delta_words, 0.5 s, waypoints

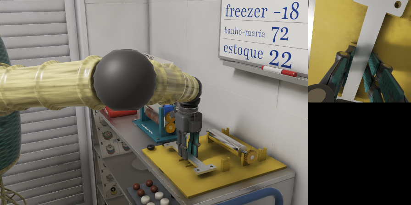R 111 494 975, 0 100 0, 90 1 43, 27. Base. Camera 546, -1 30 95, 100 2 0

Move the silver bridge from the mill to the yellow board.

R down 15 tipaway 0 close 10 B500500500
